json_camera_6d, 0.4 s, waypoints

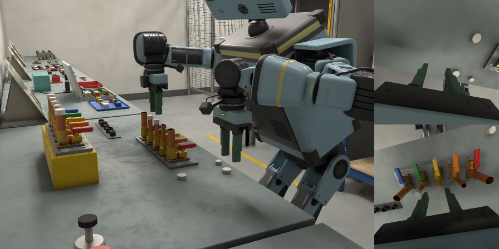R -103 -50 1254, 1 97 25, 42 22 -88, 41. L 112 76 973, 1 97 25, -42 -23 88, 44. Base. Camera 408, -1 -97 -25
{"right": {"position": [-0.103, -0.050, 1.254], "rotation": [0.906, -0.116, 0.407, 0.423, 0.223, -0.878], "gripper": 0.041}, "left": {"position": [0.112, 0.076, 0.973], "rotation": [-0.908, 0.113, -0.403, -0.418, -0.226, 0.880], "gripper": 0.044}, "base": [0.000, 0.000, 0.000]}

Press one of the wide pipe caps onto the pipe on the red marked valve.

{"right": {"position": [-0.103, -0.081, 1.336], "rotation": [0.797, -0.163, 0.582, 0.604, 0.191, -0.774], "gripper": 0.041}, "left": {"position": [0.111, 0.076, 0.974], "rotation": [-0.908, 0.113, -0.403, -0.418, -0.225, 0.880], "gripper": 0.044}, "base": [0.000, 0.000, 0.000]}
